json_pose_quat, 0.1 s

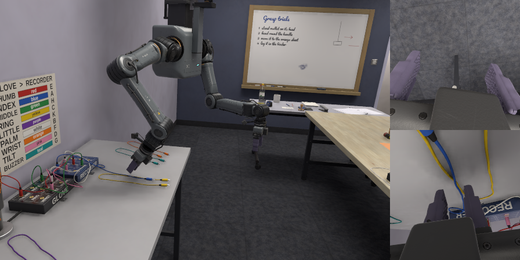R 28 -504 848, -57 -3 -82, 5 -100 0, 26. L 489 49 875, 0 0 -100, 0 -100 0, 94. Base. Camera 804 -1567 1436, -38 88 -29, 91 41 5
{"right": {"position": [0.028, -0.504, 0.848], "rotation": [0.007, 0.953, 0.023, -0.300], "gripper": 0.026}, "left": {"position": [0.489, 0.049, 0.875], "rotation": [0.000, -1.000, 0.000, 0.000], "gripper": 0.094}, "base": [0.000, 0.000, 0.000]}

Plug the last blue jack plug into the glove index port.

{"right": {"position": [0.025, -0.505, 0.839], "rotation": [0.007, 0.953, 0.023, -0.301]}}
